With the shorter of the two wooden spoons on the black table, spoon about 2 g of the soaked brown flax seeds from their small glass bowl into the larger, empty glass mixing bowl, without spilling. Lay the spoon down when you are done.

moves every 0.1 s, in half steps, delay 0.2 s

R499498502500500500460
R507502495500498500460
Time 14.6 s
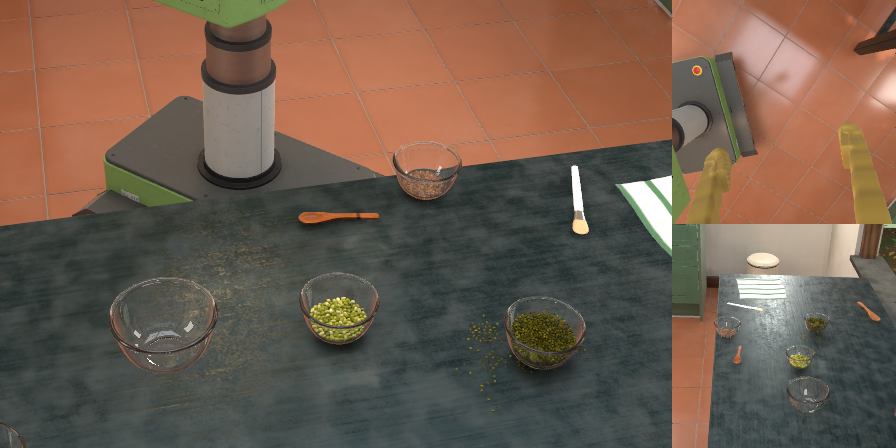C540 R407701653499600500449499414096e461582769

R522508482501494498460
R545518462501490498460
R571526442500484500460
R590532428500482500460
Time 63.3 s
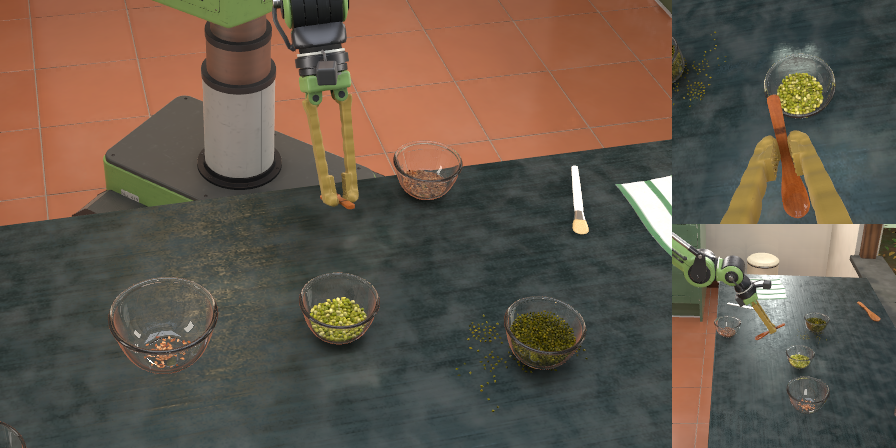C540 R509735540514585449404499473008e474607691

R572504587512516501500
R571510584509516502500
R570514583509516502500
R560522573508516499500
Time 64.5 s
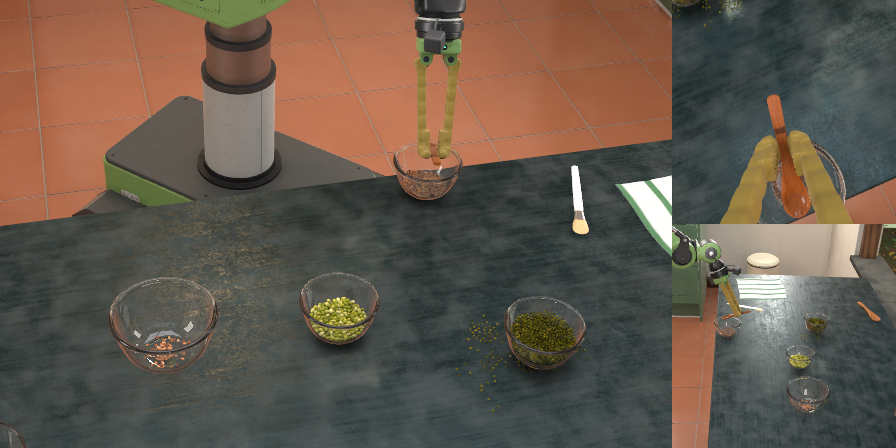C540 R539744575501591458400500497008e488602704

R497498498486500499500
R495498496473500499500
R497498498464500500500
R497500498460500499500
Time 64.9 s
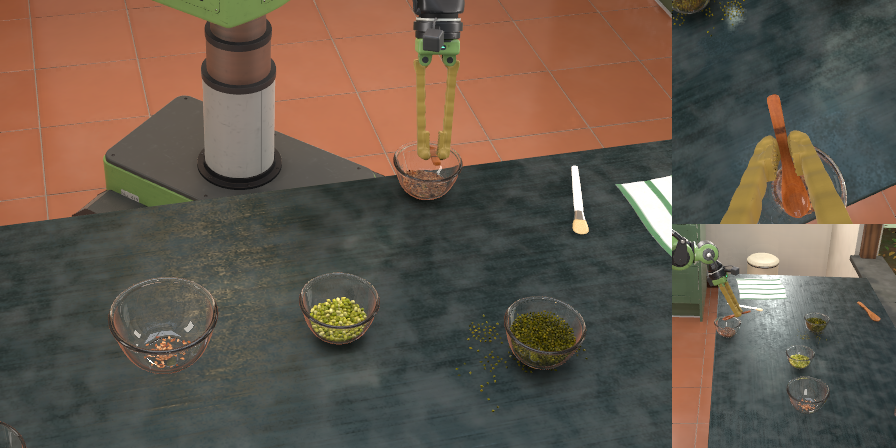C540 R538744574501584446400500497008e488601705

R498500499458500498500
R496502499458500498500
R497508498460502499500
R500512497460502499500
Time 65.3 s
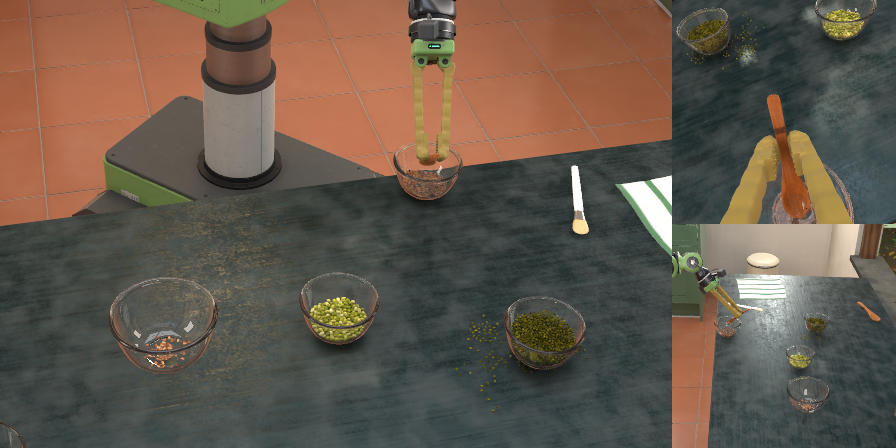C540 R538744574502566425400500497008e491603705

R500516497463500499500
R497516498467500500500
R497518500480500500500
R498516503496502499500
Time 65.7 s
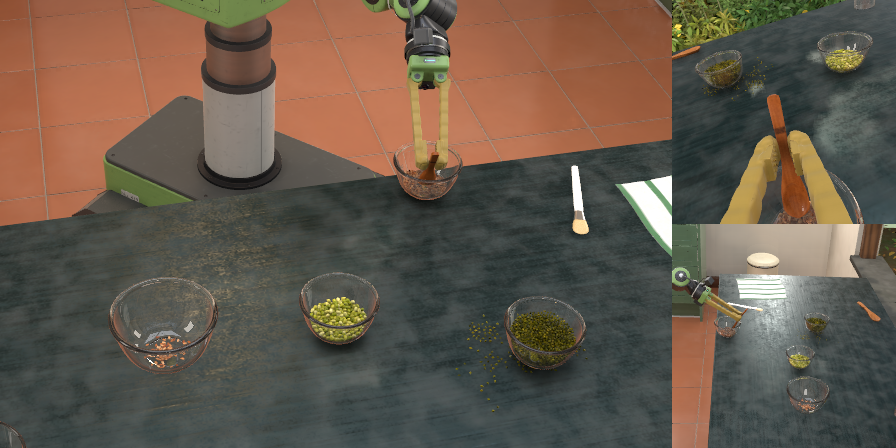C540 R538748573502542409400500497008e499611696

R496512505507502501500
R499508507517500501500
R500506510522500502500
R498506509523500500500
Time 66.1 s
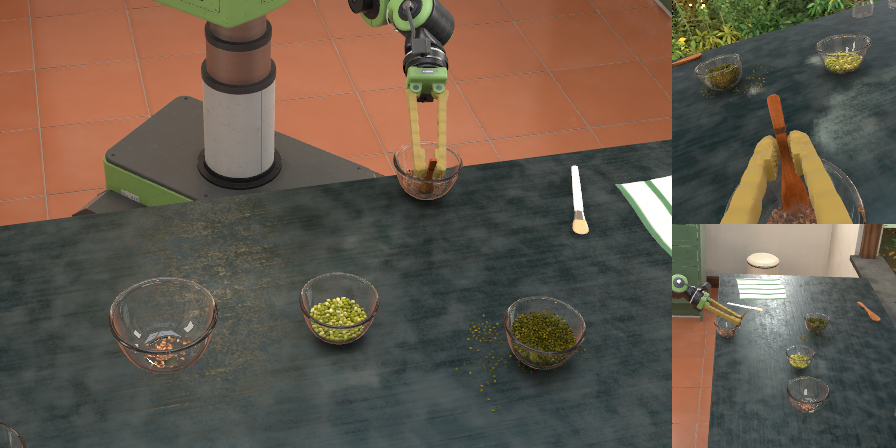C540 R538751574502547412400500498008e500612695

R498508506524498499500
R497506508526498500500
R499506507523500500500
R498506509522500502500
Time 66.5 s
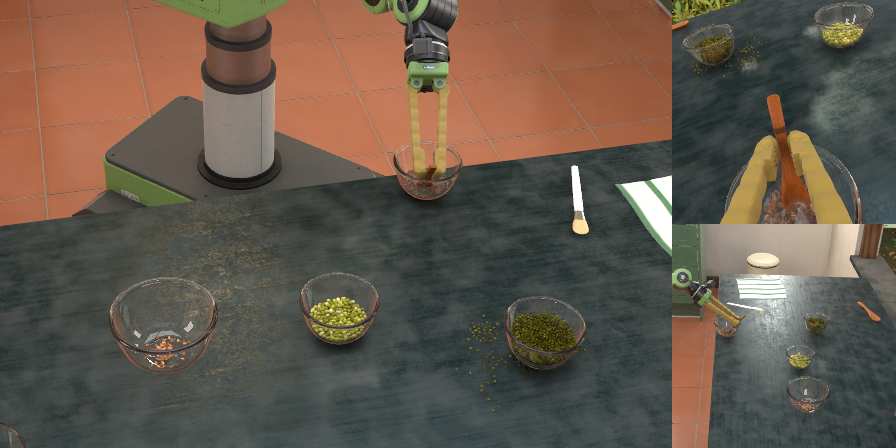C540 R538753575502560420400500497008e496608698

R497506510522500502500
R499506507523500500500
R499504504526500500500
R498500503527500501500
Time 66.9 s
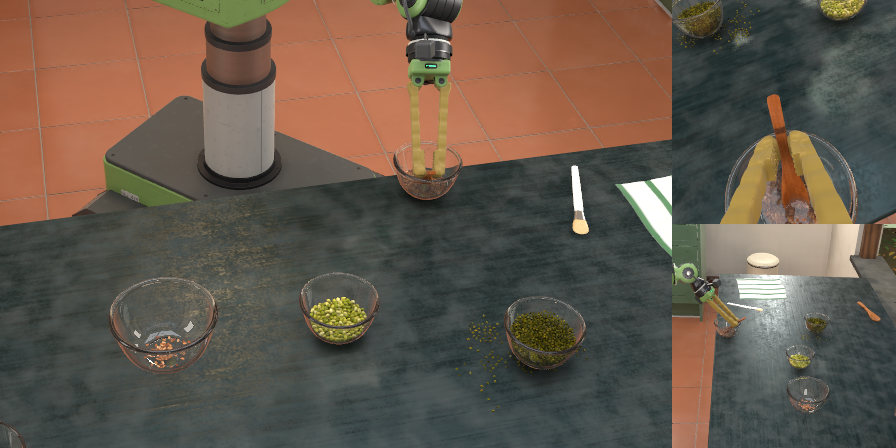C540 R538755577501573431400500498008e494606700

R498496503526500500500
R499494502526498500500
R497494500530498501500
R499494502533500500500
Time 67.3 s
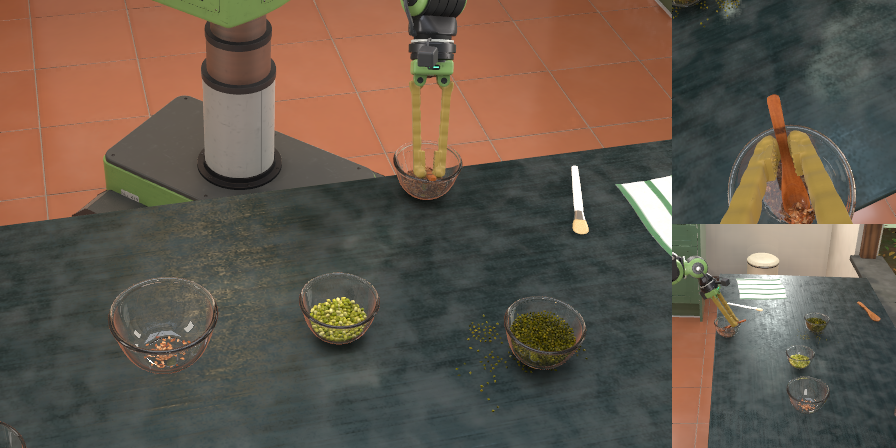C540 R538755577501587450400500497008e491605700

R499492502534500502500
R497490500534500502500
R498488496536500500500
R498486496536500500500
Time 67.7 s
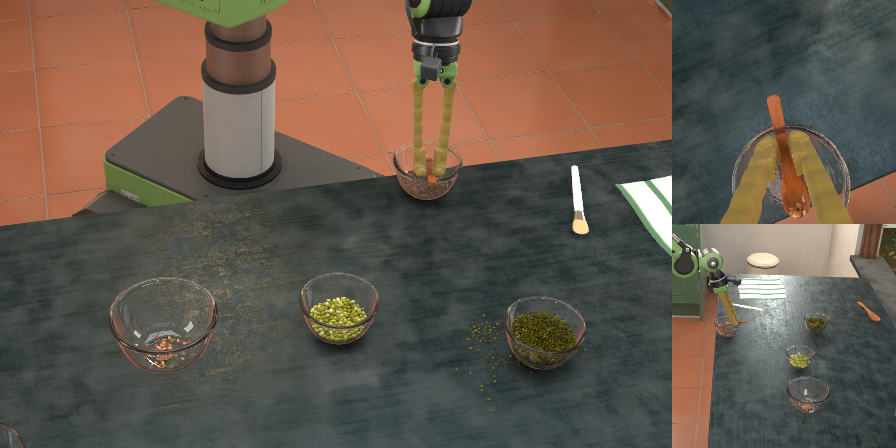C540 R538753577500597474400500497008e490607697

R498480496534500502500
R499478494530500501500
R500484497
R498494499506500499500
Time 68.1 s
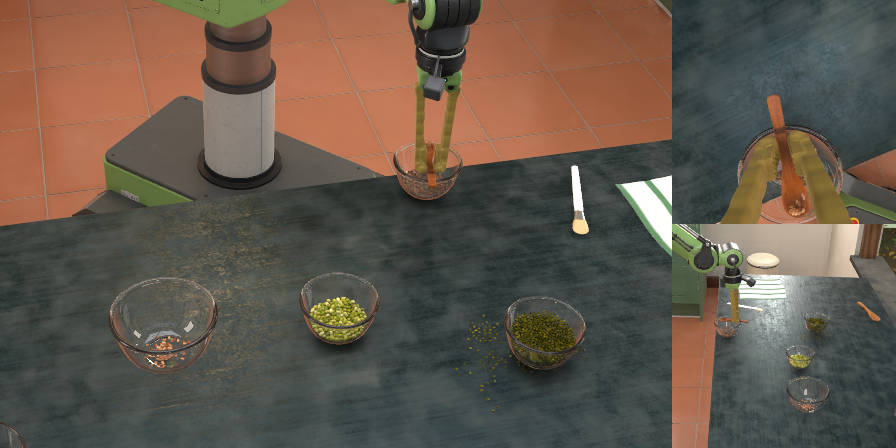C540 R538750576500600498400500497008e490612690

hold
hold
R496496499
R491492493
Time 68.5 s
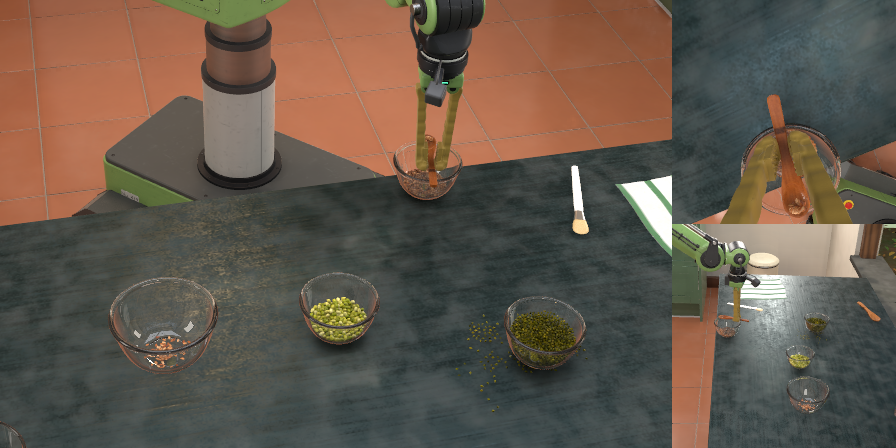C540 R538749576500600499400500497008e490613689

R482488484
R466482466
R448478446
R433482430
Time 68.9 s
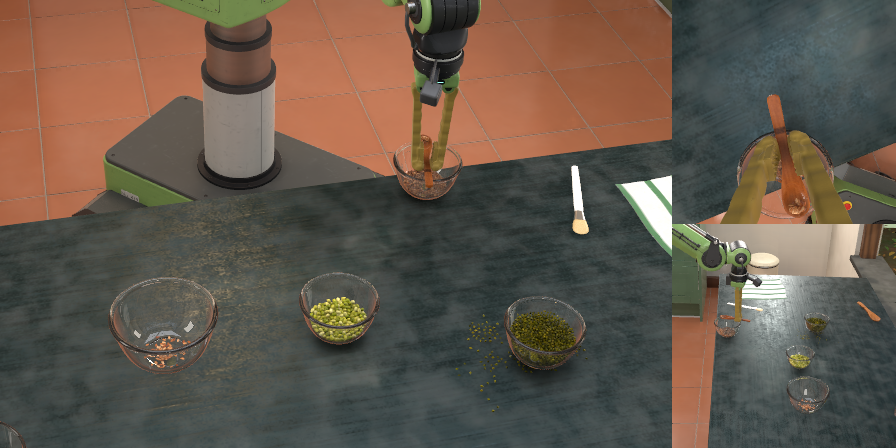C540 R534747572500600499400500497008e488614687

R423486420496502499500
R416490409493502499500
R414490409492500501500
R414492409492500501500
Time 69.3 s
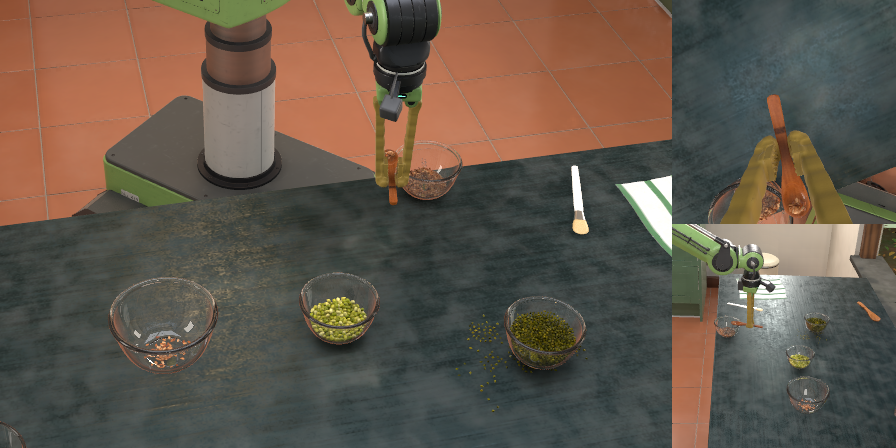C540 R518744555501600497400501498008e482619680

R414492409
R415492408493502499500
R415494408492502501500
R414492412492500501500
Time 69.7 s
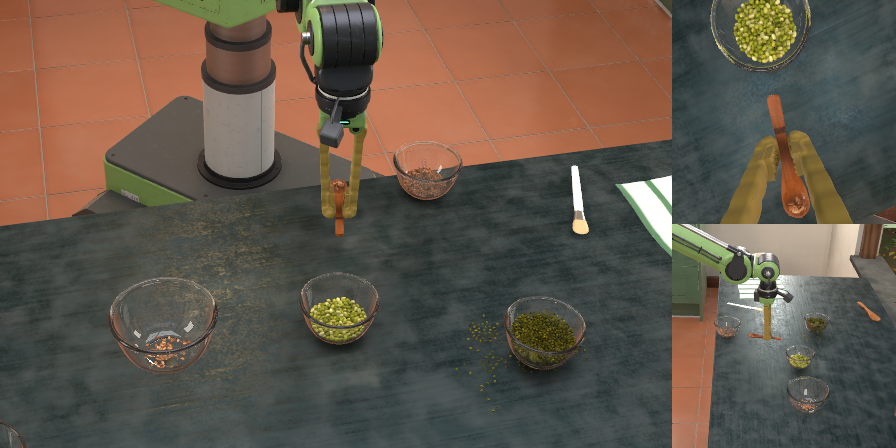C540 R497743532501600493400501499008e475628670

R415492408492500501500
R417492412490502500500
R419492416487502500500
R419492416484502500500
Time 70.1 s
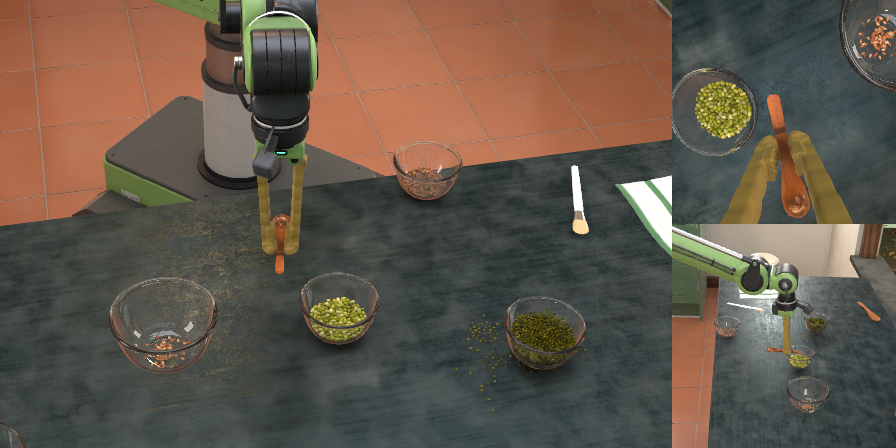C540 R479741512500599488400500500008e467641660

R423492420482500501500
R428490423479500501500
R427490425479502501500
R432492428480502500500
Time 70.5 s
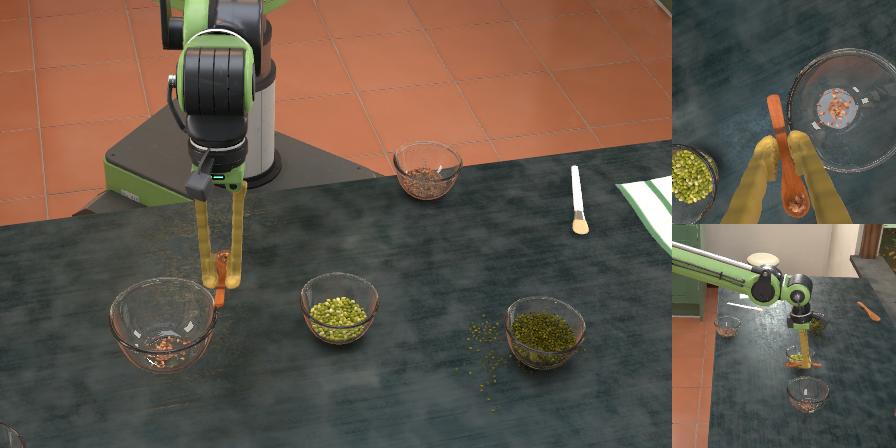C540 R462739494500597476400500500008e460653652

R441492439482500501500
R458492457486500502500
R473496473490500500500
R489498489
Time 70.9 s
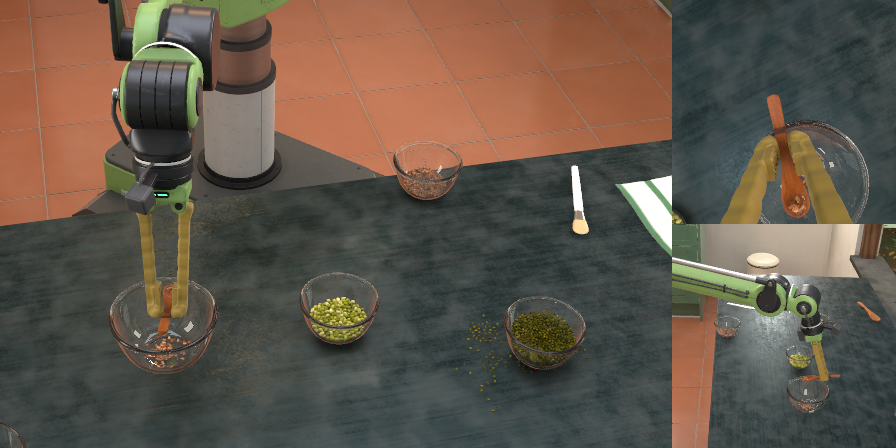C540 R450738482500594466400500501008e454666647

hold
hold
hold
R497498500
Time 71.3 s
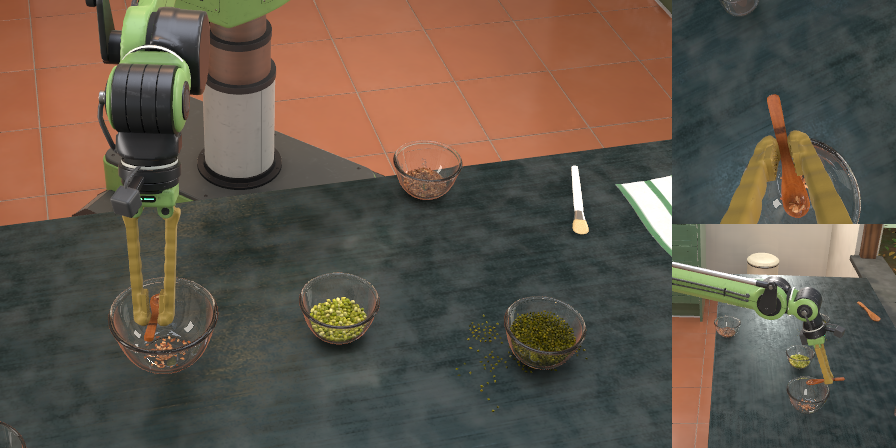C540 R449738482500594465400500501008e453666647

hold
R497500500497500500500
R498502499493500499500
R498508499486500499500
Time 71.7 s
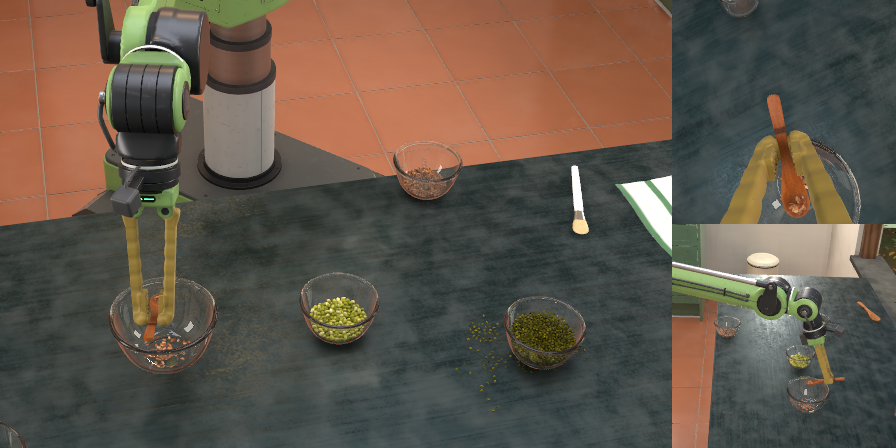C540 R449738481500593464400500501008e453665647

R497516498477500500500
R496520499470500499500
R497522500467500500500
R498516503464500500500
